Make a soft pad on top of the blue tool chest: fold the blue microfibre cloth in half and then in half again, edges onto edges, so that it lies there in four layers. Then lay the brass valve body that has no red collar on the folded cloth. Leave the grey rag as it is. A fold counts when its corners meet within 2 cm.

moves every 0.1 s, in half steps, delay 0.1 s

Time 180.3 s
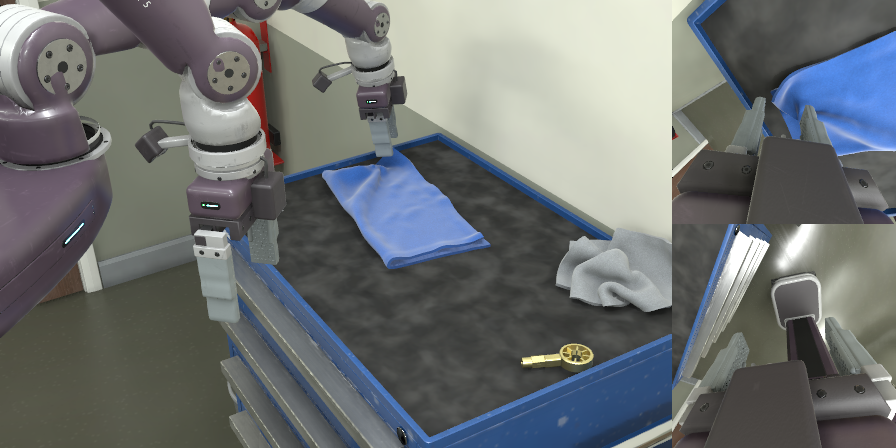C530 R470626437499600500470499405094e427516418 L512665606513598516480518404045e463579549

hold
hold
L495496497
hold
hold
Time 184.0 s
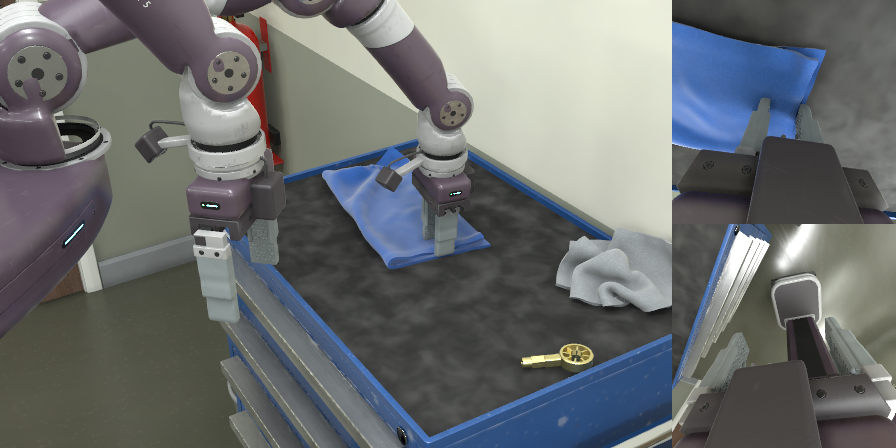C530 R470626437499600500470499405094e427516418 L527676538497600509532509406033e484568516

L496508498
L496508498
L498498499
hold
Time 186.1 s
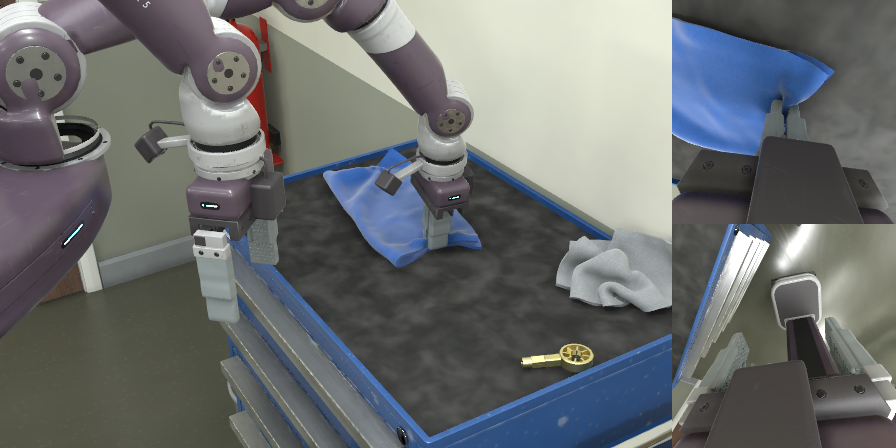C530 R470626437499600500470499405094e427516418 L526676541495598517532517407007e484569515

L495484504
L495488502
L496492500
hold
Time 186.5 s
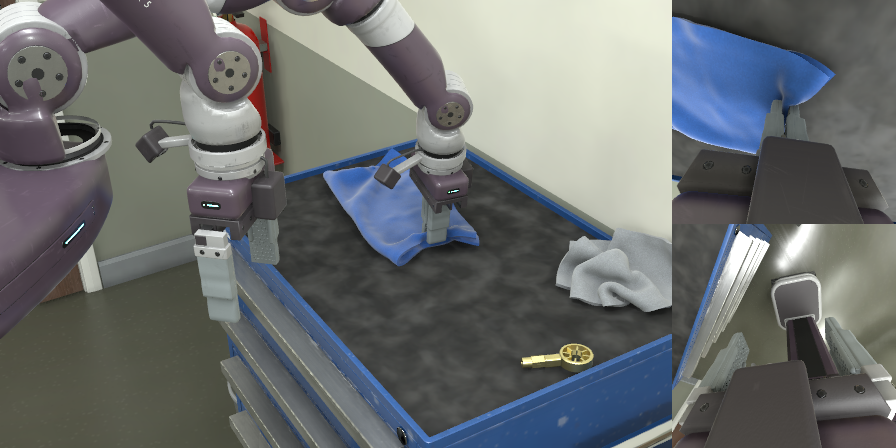C530 R470626437499600500470499405094e427516418 L526674542495598517532517407007e484567516

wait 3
L498498499
hold
L498498499
hold
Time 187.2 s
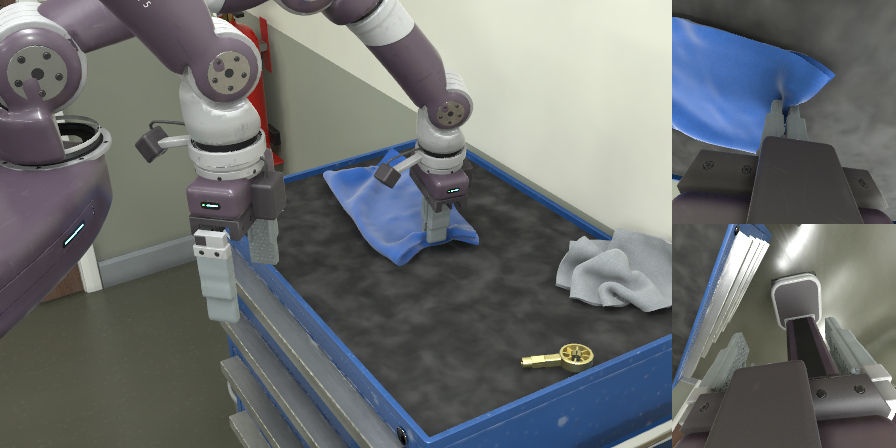C530 R470626437499600500470499405094e427516418 L526674542495598517532517407007e484567516

hold
L498482495498500499500
L499466486496500500500
L501456473492500498500
L501454464490500497500
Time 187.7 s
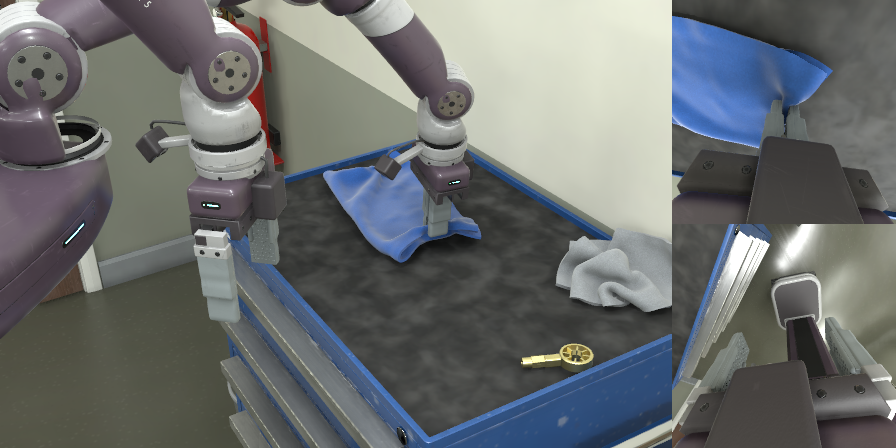C530 R470626437499600500470499405094e427516418 L526670540495599514532515406007e484564515

L503456456486500497500
L504460450484500496500
L505470453484500496500
L503478461486500497500
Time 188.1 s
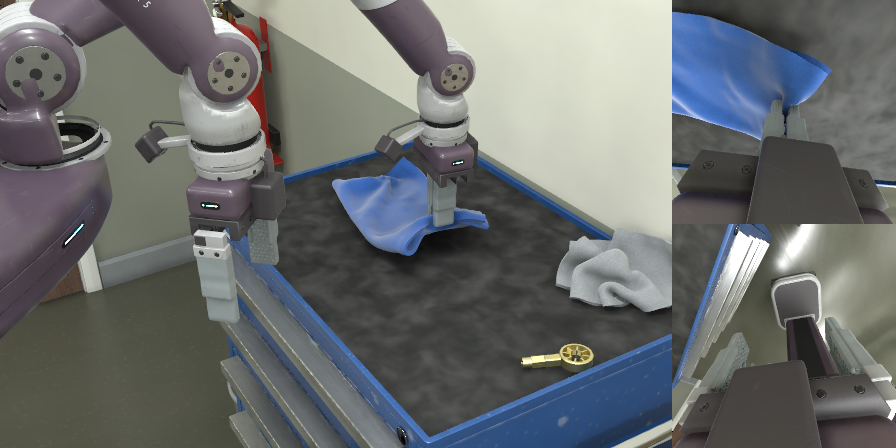C530 R470626437499600500470499405094e427516418 L528661531499600505532505405007e482556513

L501486478
hold
L496498498
L496498498
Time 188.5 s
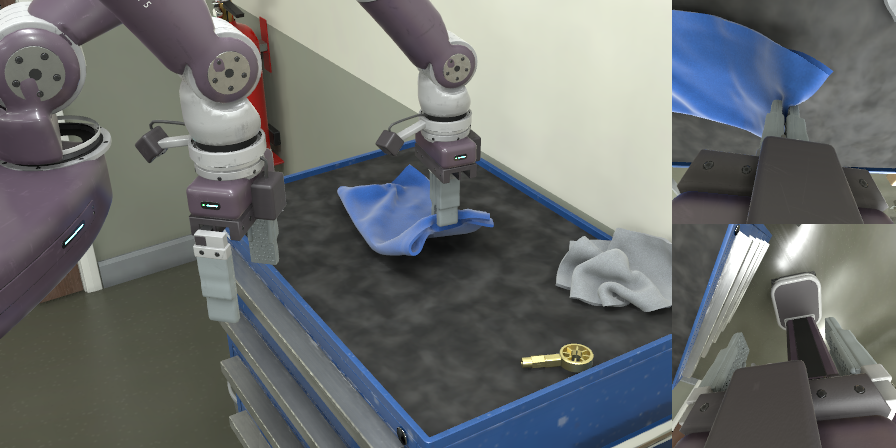C530 R470626437499600500470499405094e427516418 L528659527499600500532500405007e481553512

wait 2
L492486514
L486474534498500499500
L481462551
L479458564498500499500
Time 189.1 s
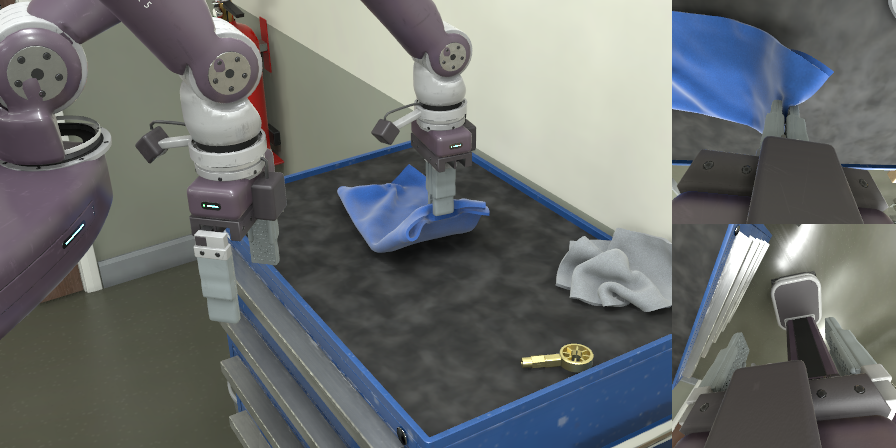C530 R470626437499600500470499405094e427516418 L527656532500600499532499405007e480552514

L478456570496500498500
L477460572
L474476572498500499500
L472494573498500499500
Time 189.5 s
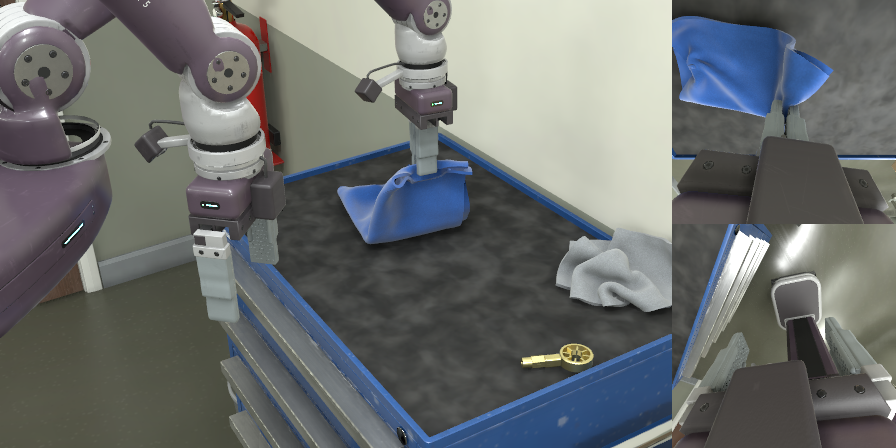C530 R470626437499600500470499405094e427516418 L522648548501600497532497405007e475547522

L472518569
L472538564500500500500
L472550560498500499500
L473554558
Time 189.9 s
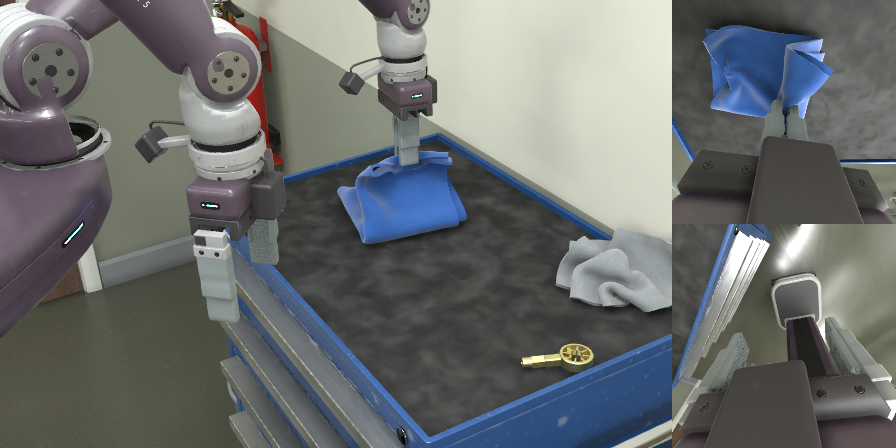C530 R470626437499600500470499405094e427516418 L517653563501600496532495405007e472553531

L475550550
L479542539501500498500
L489524521
hold
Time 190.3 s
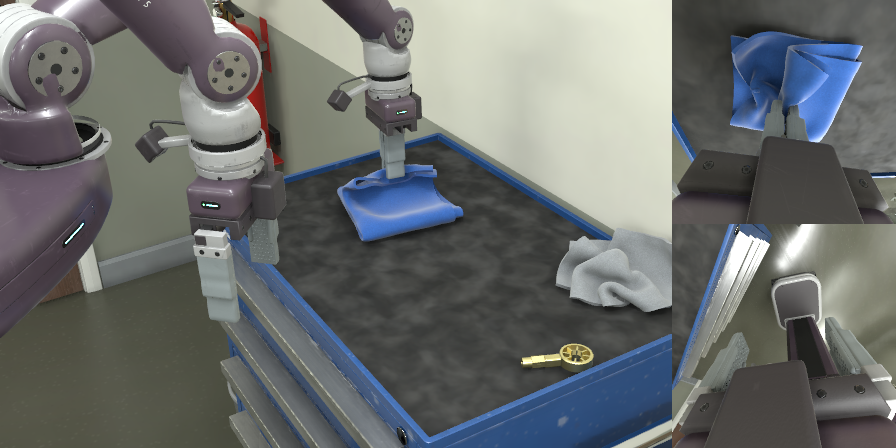C530 R470626437499600500470499405094e427516418 L512664573502600494532494405007e470563539

hold
hold
L496498498
hold
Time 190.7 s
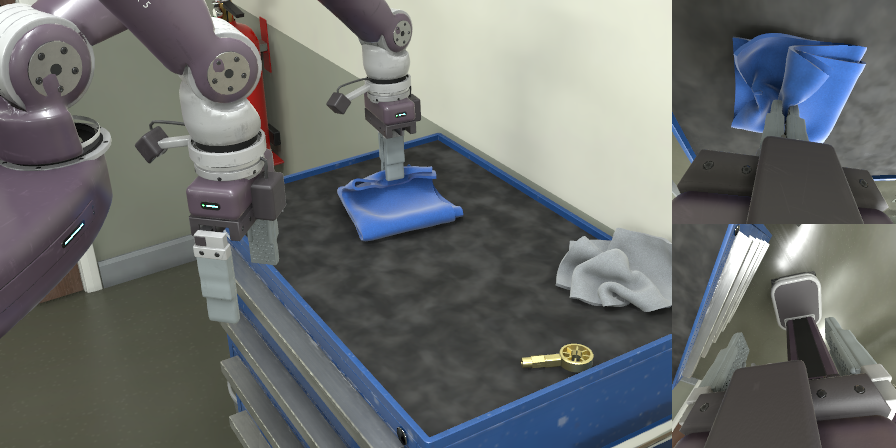C530 R470626437499600500470499405094e427516418 L512664573502600495532495405007e470565539

L493500505497500494500
L491504513492500486500
L488508518489502483500
L488512518489502483500
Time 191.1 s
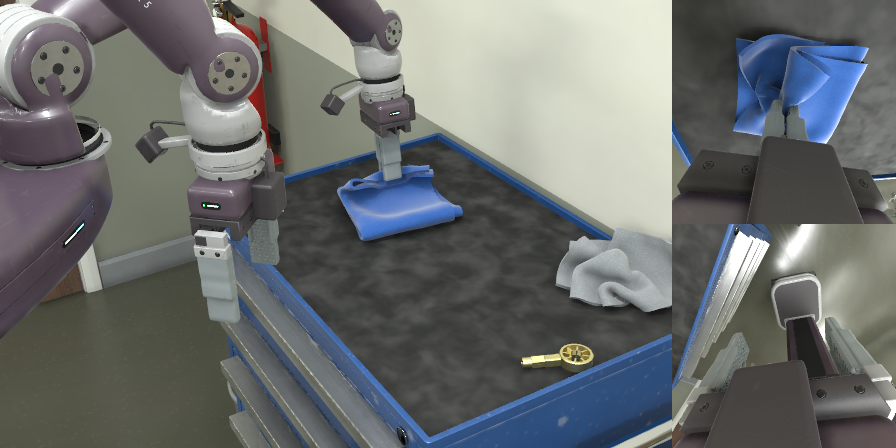C530 R470626437499600500470499405094e427516418 L511665575508599491531489406007e468565542

L487516516489502483500
L487518516489502483500
L490516515489500483500
L492514511492500486521
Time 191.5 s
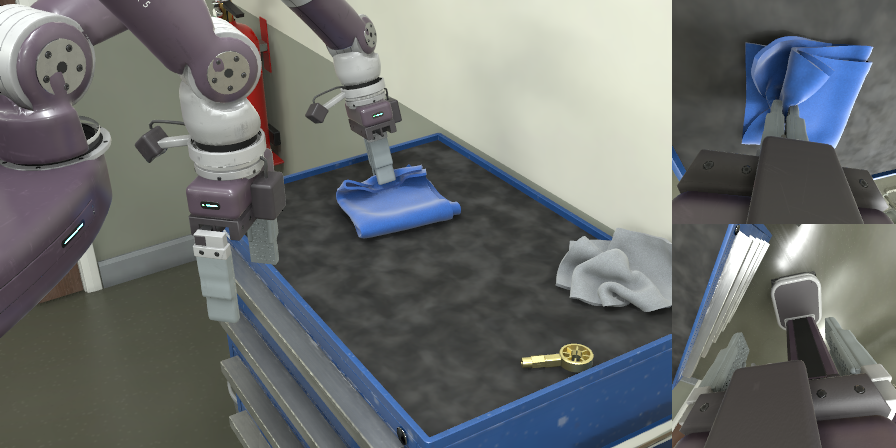C530 R470626437499600500470499405094e427516418 L509669579520596483527478406007e463570547

L492508507496500491500
L494500503498500495511
L496494503
L495490504
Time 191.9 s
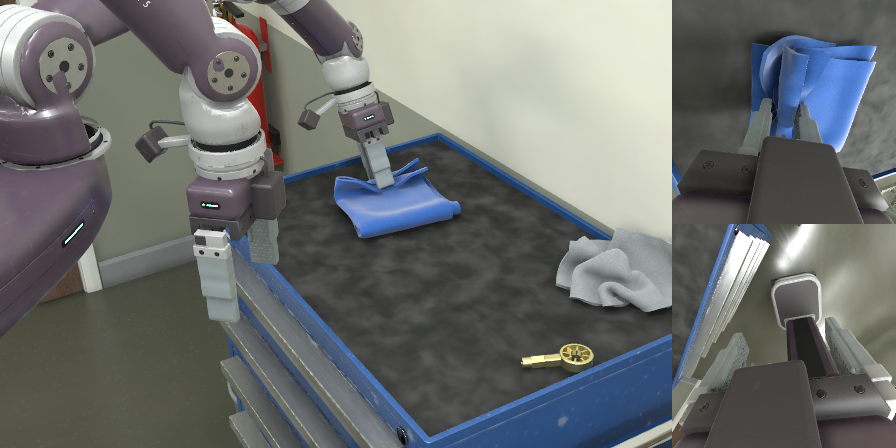C530 R470626437499600500470499405094e427516418 L508671581526594479526473407030e460573550

L493482510
L492470514500500500510
L491458509507500508500
L490448501516498518500
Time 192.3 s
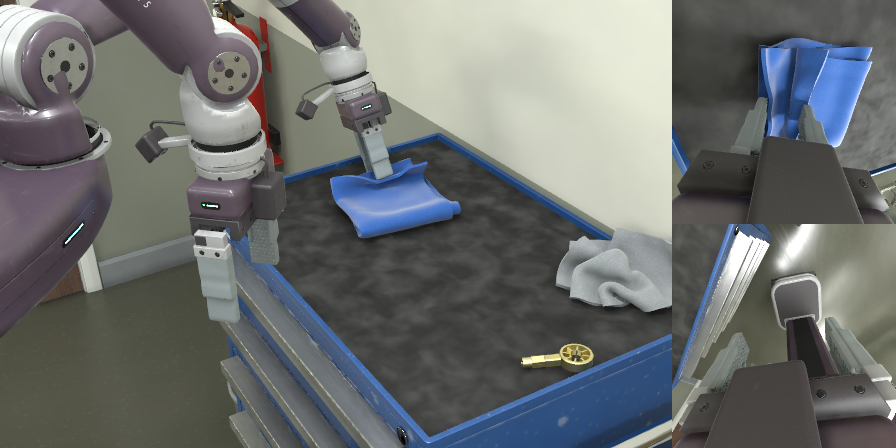C530 R470626437499600500470499405094e427516418 L507666583525595480526474407040e459571551

L493458496515496515500
L497478494507498508500
hold
hold
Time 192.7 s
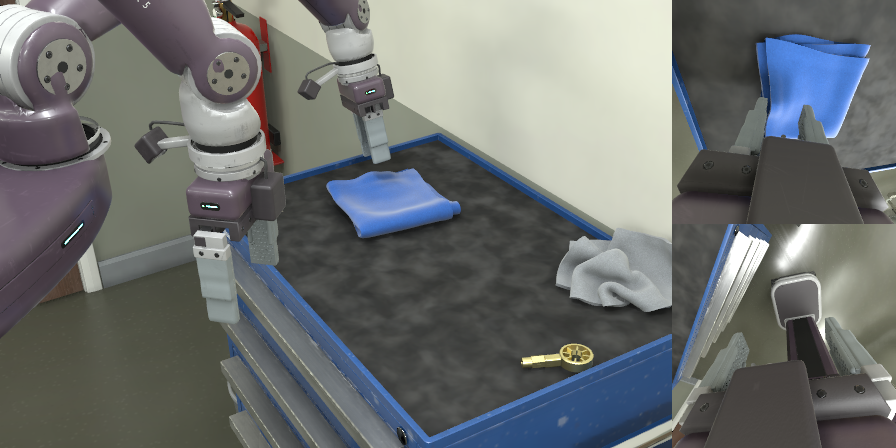C530 R470626437499600500470499405094e427516418 L507660583517598488529483406040e461563547

hold
hold
hold
L496498495
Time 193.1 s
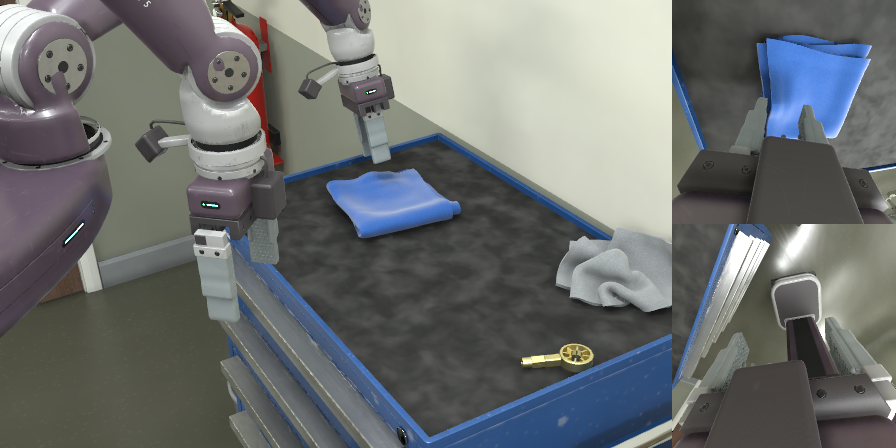C530 R470626437499600500470499405094e427516418 L507660583517598488529483406040e461563547

hold
hold
L498496499503486504506
L500498500504470509505
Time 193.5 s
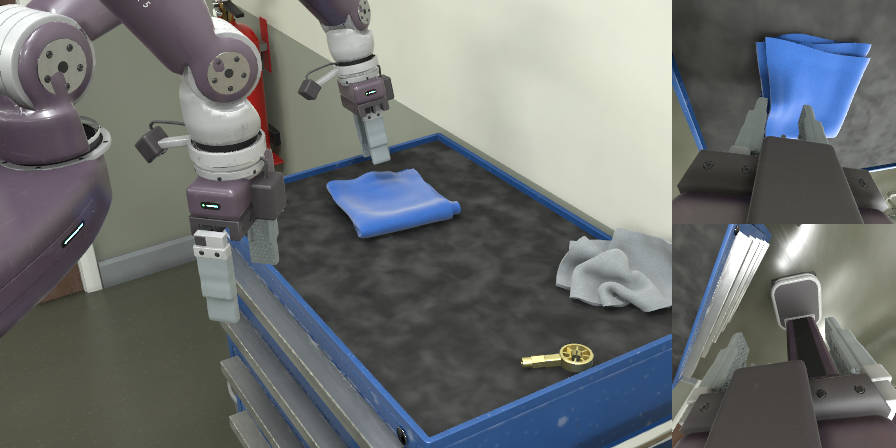C530 R470626437499600500470499405094e427516418 L506660583516598488531483406040e461563547

L501498498503464511500
L501498498503464511503
L500498500503464511500
L500498500505464512504
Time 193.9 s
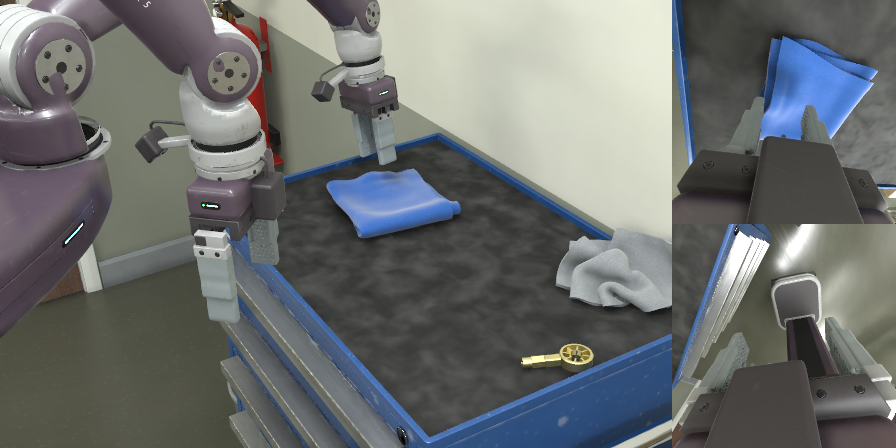C530 R470626437499600500470499405094e427516418 L507660583511599494555489418048e463562545

L500498500505464512500
L500498500504464509500
L499498497502464508500
L501498498502462508505
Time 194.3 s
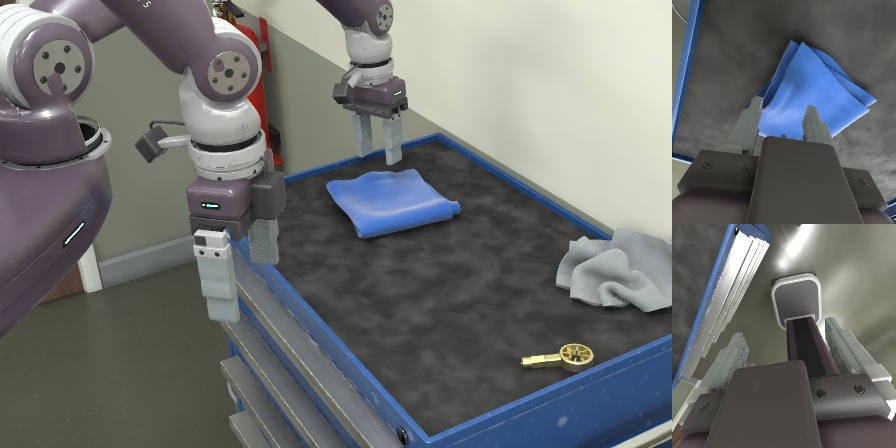C530 R470626437499600500470499405094e427516418 L508661583504600499576496435050e465563544

L503498499502462505500
L503500499502462501503
L504500500503462499500
L505498503501462498500
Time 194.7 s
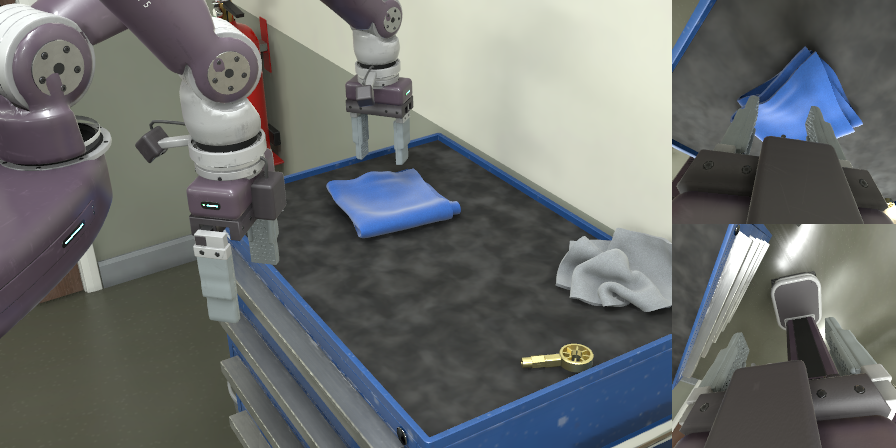C530 R470626437499600500470499405094e427516418 L509661584501600501592499460058e467565543

L505498503500462500500
L504500500501462498505
L504500500501464498500
L504500500501462498503
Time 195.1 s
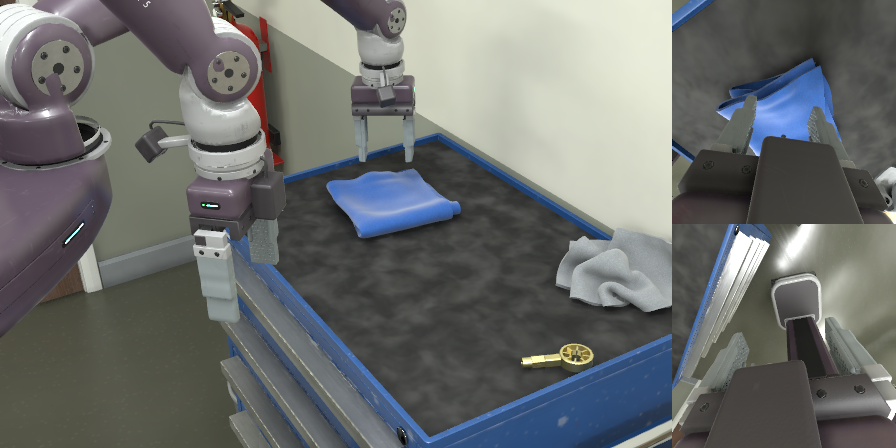C530 R470626437499600500470499405094e427516418 L510661584501600501599499488063e467567543

L506500501501462498500
L508500502502462496500
L508500502500464496500
L509502500500464496505
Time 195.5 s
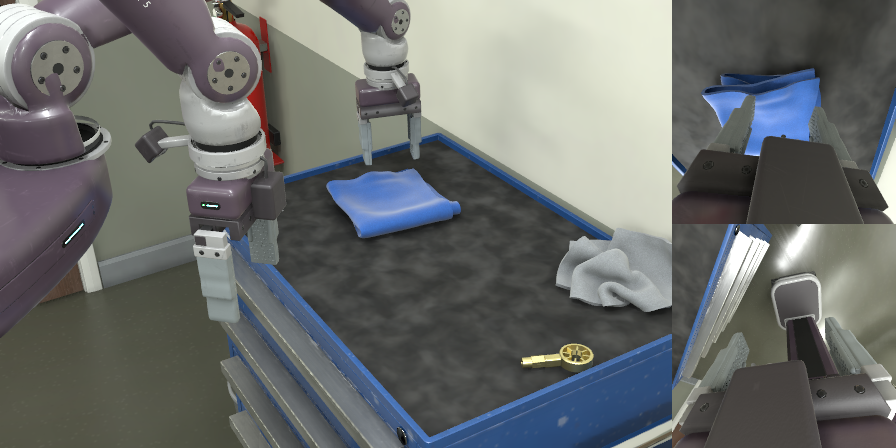C530 R470626437499600500470499405094e427516418 L513662585502600502599497516066e468568543

L509502500503462495500
L511500501503462495503
L510500503501462494500
L510500503501462494500
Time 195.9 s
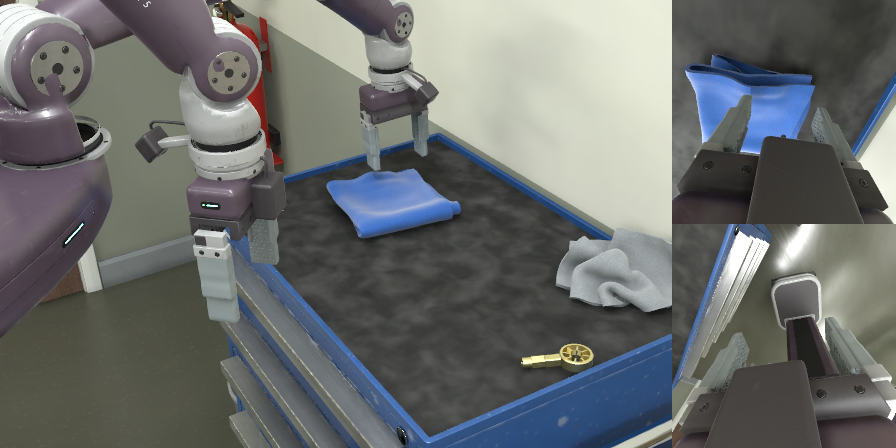C530 R470626437499600500470499405094e427516418 L515663586505600504590494543074e469570542

L511500501501462494500
L512500502501464494505
L514502503501464494500
L517502502502462492503
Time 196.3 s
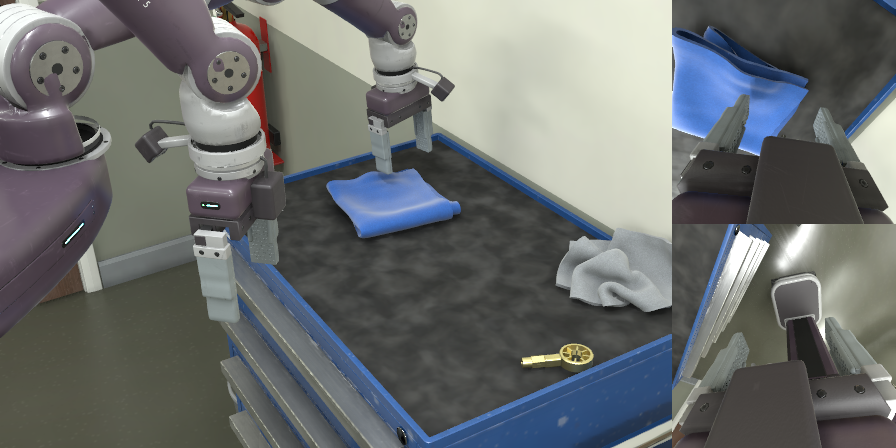C530 R470626437499600500470499405094e427516418 L518663586508600506574490567079e469572542

L518500501502462492500
L520500502500464491500
L519502503500464491500
L519502503500464491505
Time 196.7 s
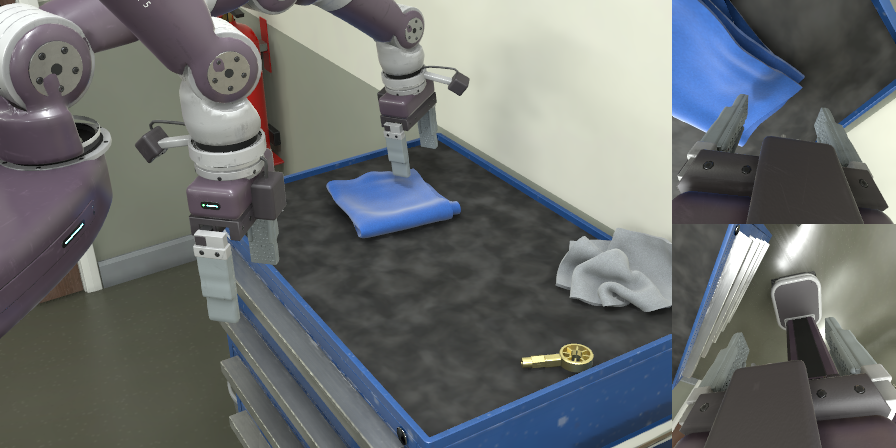C530 R470626437499600500470499405094e427516418 L523664587511599509552486584082e470574541

L519502503499464490500
L520500504500464488500
L520500502501464489500
L517500502502466492500
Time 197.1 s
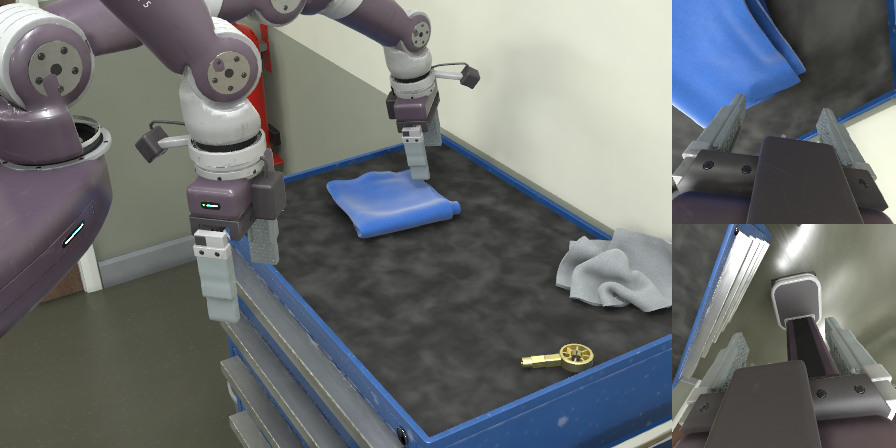C530 R470626437499600500470499405094e427516418 L528665588515598512525484595087e471578541

L509500500500480496500
L503498499499494497506
L498496499501500498500
L496496498501500498497
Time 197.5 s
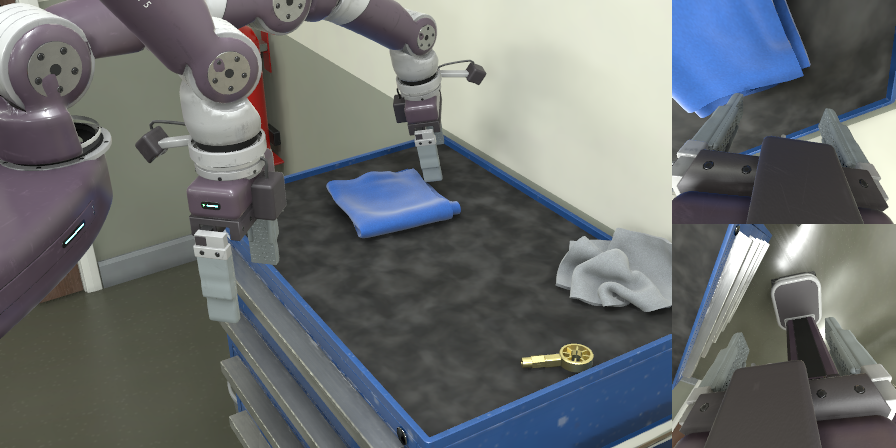C530 R470626437499600500470499405094e427516418 L530666589517598514513484598093e472581540

hold
hold
hold
L502480480504512502491
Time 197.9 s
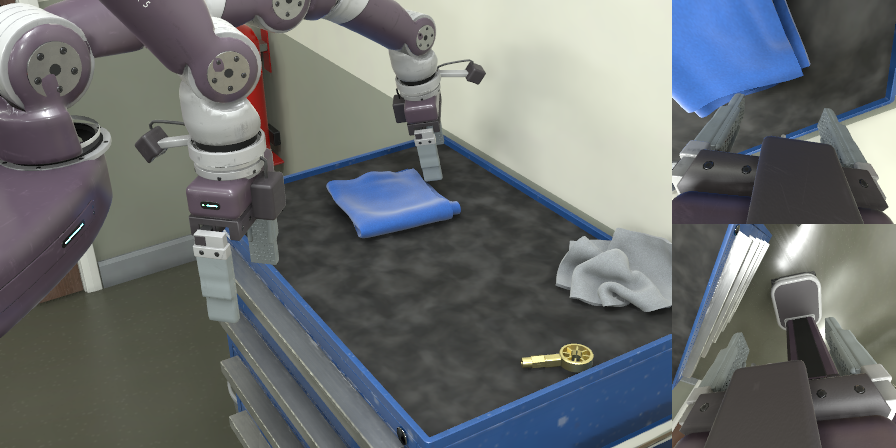C530 R470626437499600500470499405094e427516418 L530666589517597515513483598090e472580540

L505464462505526503489
L509464450506534501500
L509476446506536501500
L509486446507536504500
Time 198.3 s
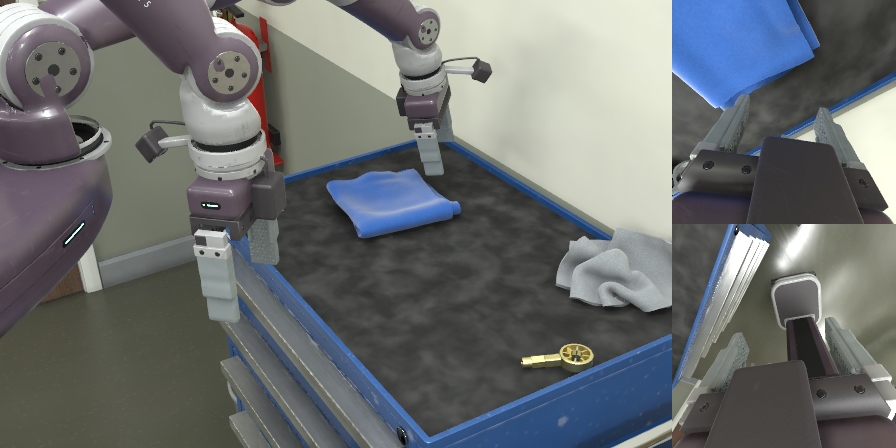C530 R470626437499600500470499405094e427516418 L532660581519597515531480593079e473570537

L511492447507538504496
L512496449505538503500
L510496448505536503500
L509494446508536502500
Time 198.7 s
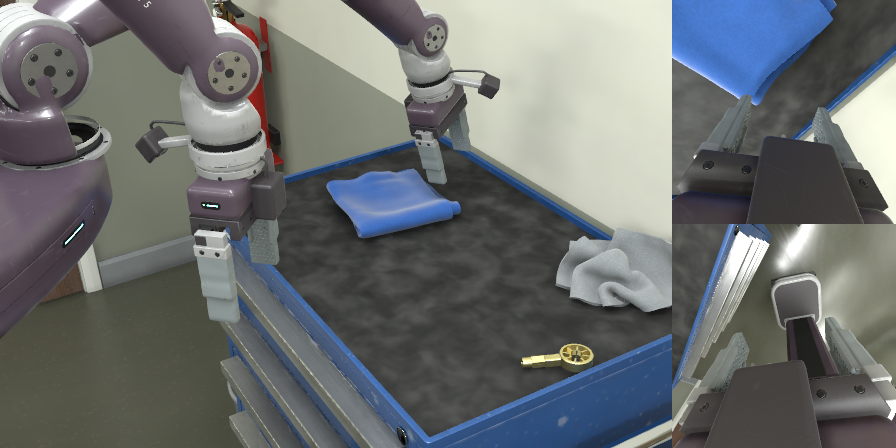C530 R470626437499600500470499405094e427516418 L535659570521597515556476579075e475564531

L509494446508536502496
L511494447505538503500
L510496448505538503500
L510496448505536503500
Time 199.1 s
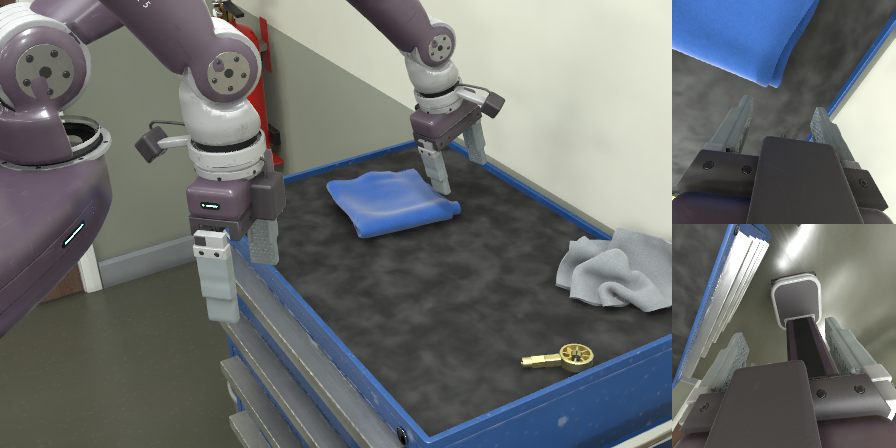C530 R470626437499600500470499405094e427516418 L538659559523596514576473559071e477560525

L511496447506536501496
L511496447508536502500
L511494447508538502500
L508494447505538503500
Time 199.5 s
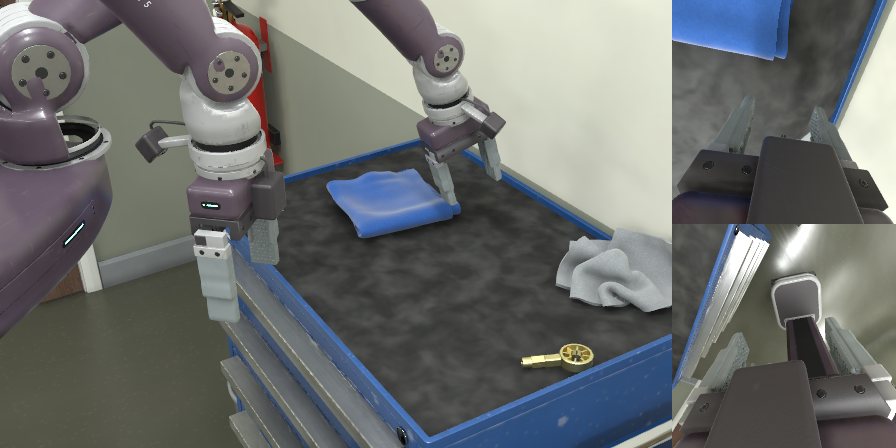C530 R470626437499600500470499405094e427516418 L541658548525596513589472535067e479557519

L510496448505536503496
L511496447507536504500
L511496447508536502500
L512496445506536501500
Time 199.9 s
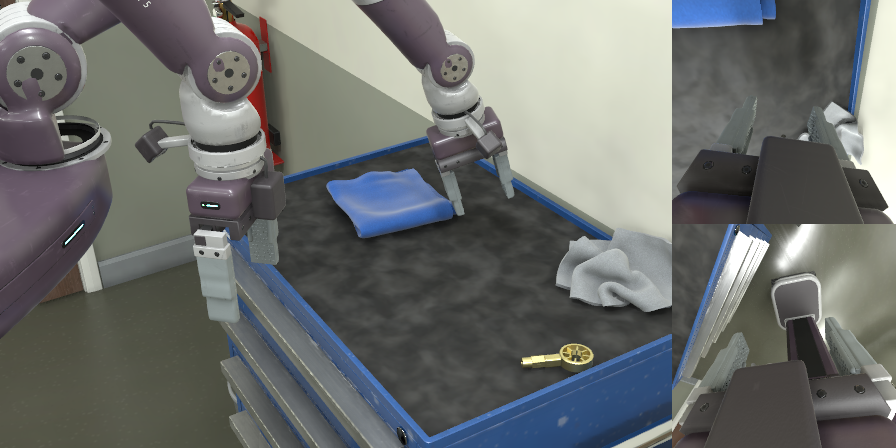C530 R470626437499600500470499405094e427516418 L544658536526596511596473507063e481555514

L513496443505538503500
L514498444505538503500
L514500444506538501503
L514500444506536501500
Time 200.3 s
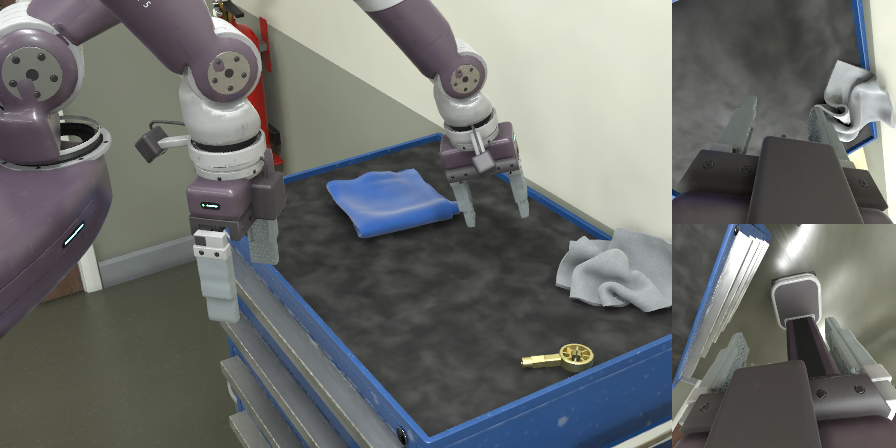C530 R470626437499600500470499405094e427516418 L547658525527596509595475479063e482555508

L515498442508536502496
L515498442508536502500
L515498442505536503500
L515500442505536503500
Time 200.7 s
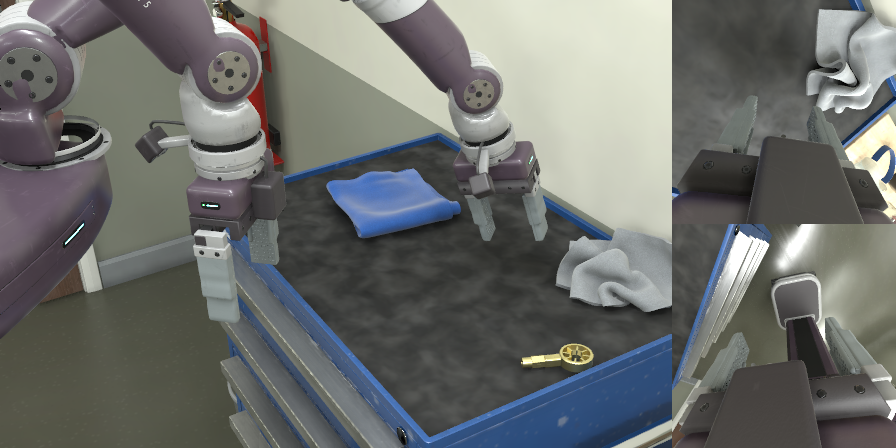C530 R470626437499600500470499405094e427516418 L551659512527596507586479453062e484556501

L515500442506538501500
L515500442506538501500
L515498442506538501500
L514500441508538502500
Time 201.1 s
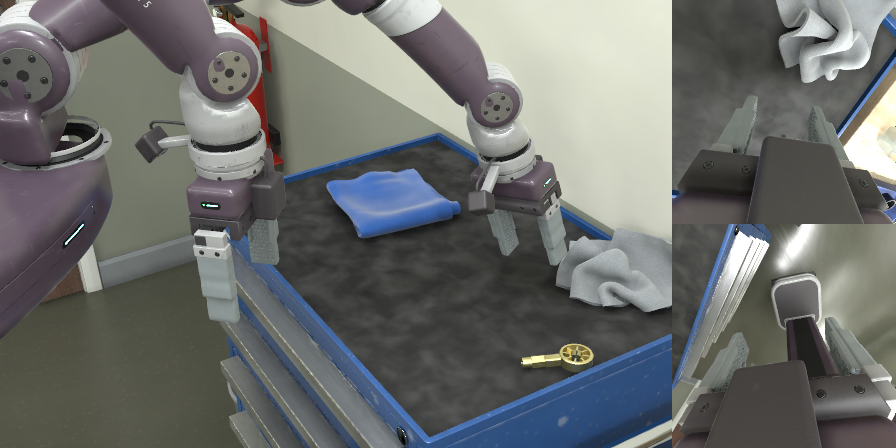C530 R470626437499600500470499405094e427516418 L555659500527596504569483430062e486558495

L515498442508536502500
L515500442506536501500
L515500442506536501500
L514502444505536503500
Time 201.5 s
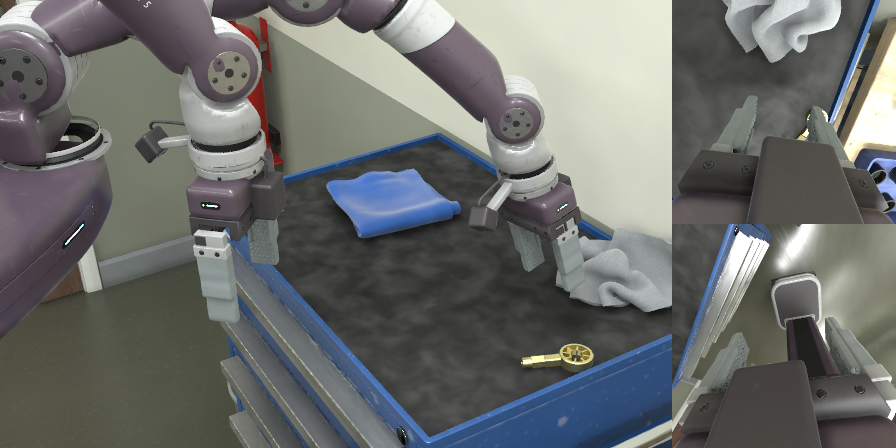C530 R470626437499600500470499405094e427516418 L559659488526597502547489413062e488562488

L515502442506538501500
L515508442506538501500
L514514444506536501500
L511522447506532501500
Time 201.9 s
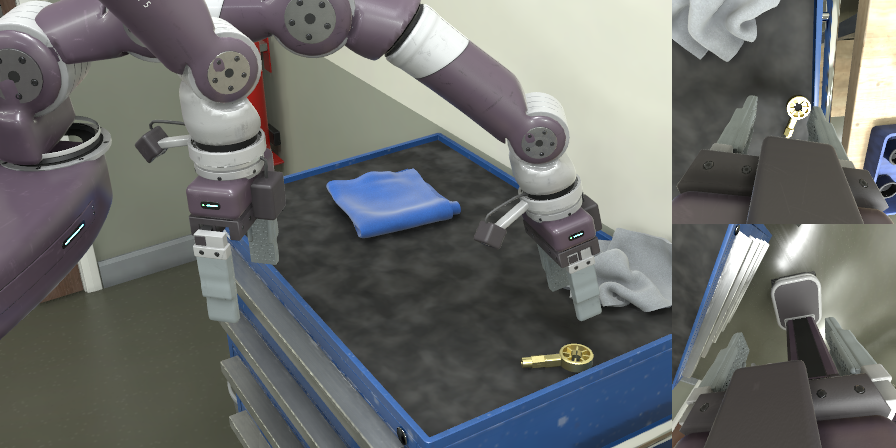C530 R470626437499600500470499405094e427516418 L563661476524597500521495402062e489568482

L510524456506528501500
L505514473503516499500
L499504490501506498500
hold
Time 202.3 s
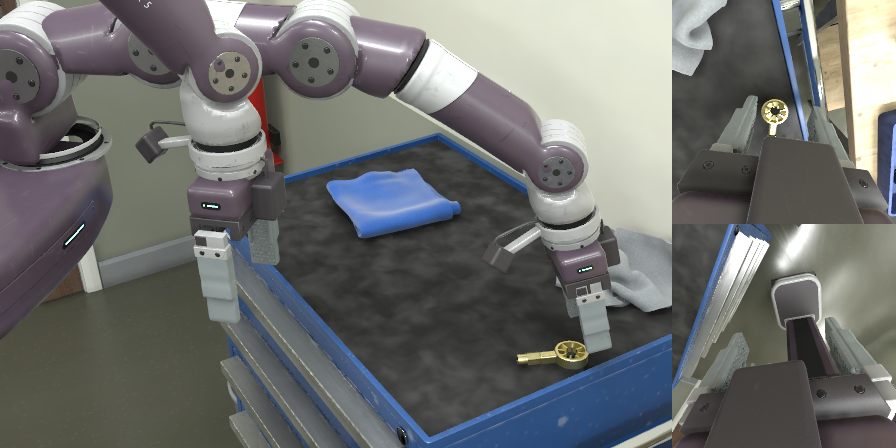C530 R470626437499600500470499405094e427516418 L565665468523597499505498400062e490578477

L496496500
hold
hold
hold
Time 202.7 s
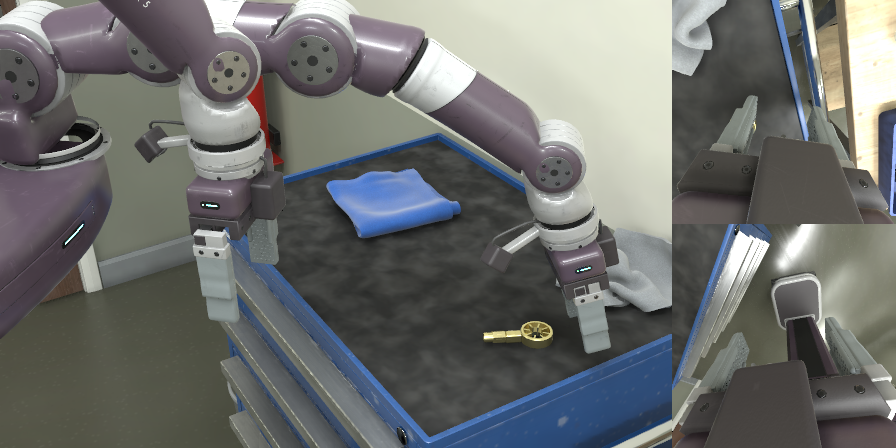C530 R470626437499600500470499405094e427516418 L565665468523597499505498400062e490577477

hold
L495498502499500502495
L485508510499498506500
L476518519500496509496
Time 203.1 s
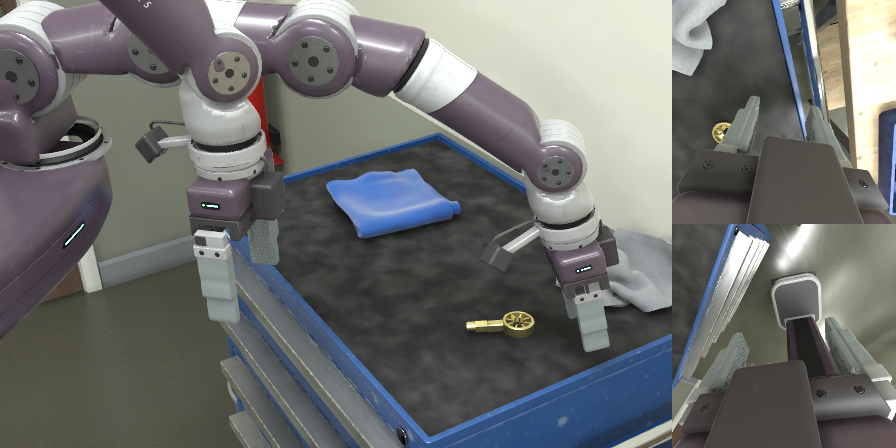C530 R470626437499600500470499405094e427516418 L565666469522597499505498400057e490578477

L472528521500496509500
L473534520498498508500
L482534513
L490528506
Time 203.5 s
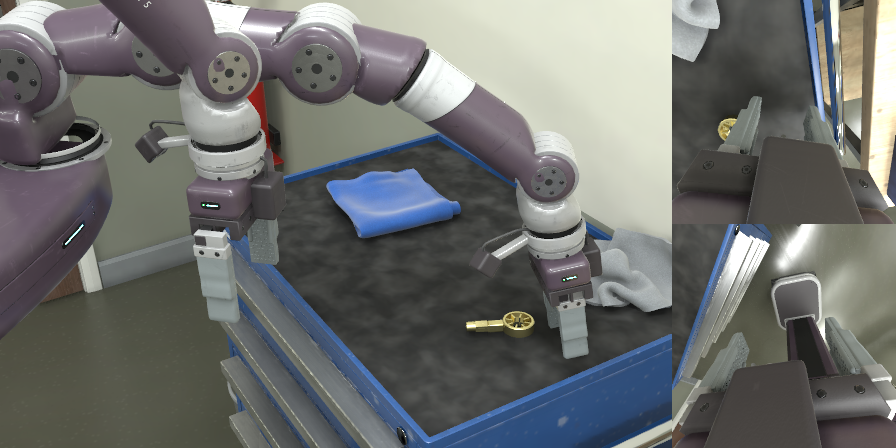C530 R470626437499600500470499405094e427516418 L560673473516599499507497400053e491581480

L493514501
L494502499500500500503
hold
L496498498500500500473
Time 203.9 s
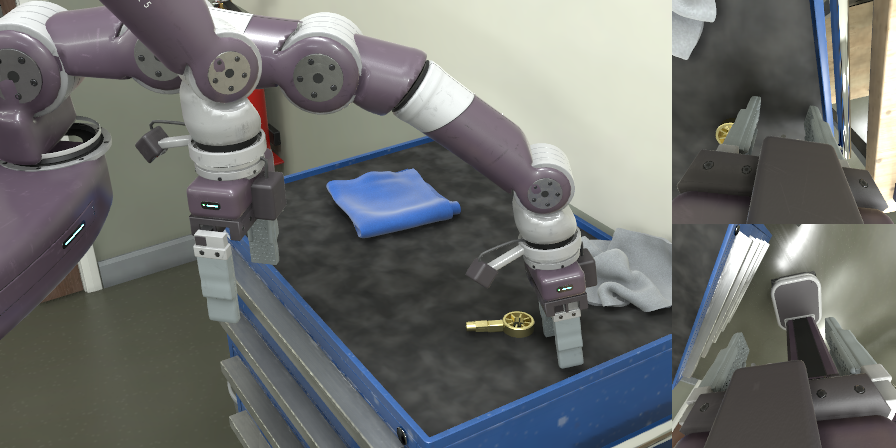C530 R470626437499600500470499405094e427516418 L559676474516599498507497400056e491583480

hold
hold
L498496499
hold
hold
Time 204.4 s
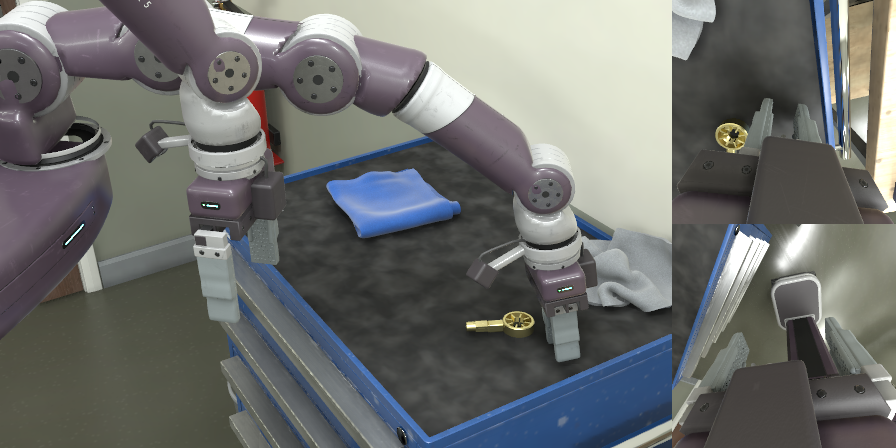C530 R470626437499600500470499405094e427516418 L559676474516599498507497400028e491584480

hold
hold
L496496500
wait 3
L491474509502500501516
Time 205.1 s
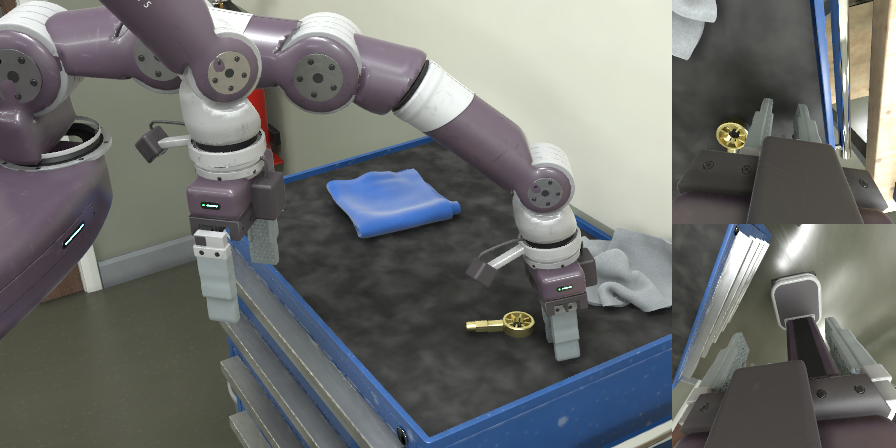C530 R470626437499600500470499405094e427516418 L559676474516599498507497400028e491583480

L483456518501500503525
L467460535501500510500
L454480550501500519507
L453492552502500522500
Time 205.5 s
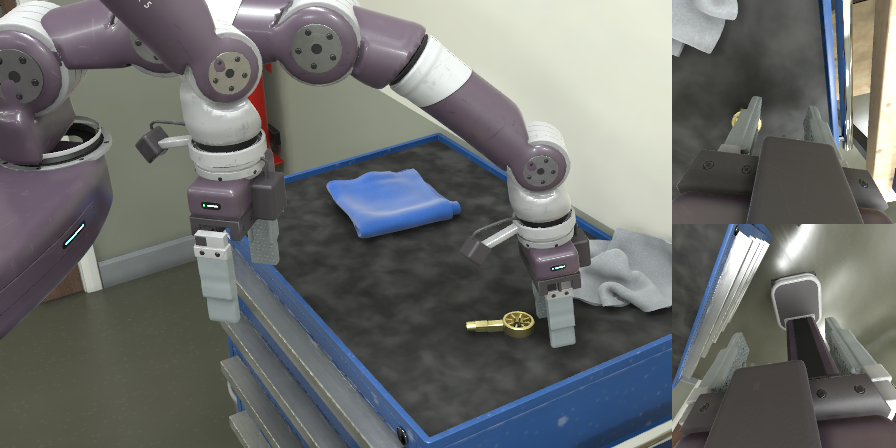C530 R470626437499600500470499405094e427516418 L556670478513599499507498400053e490575483

L459496546504500518500
L474496527503500511500
hold
L496496500
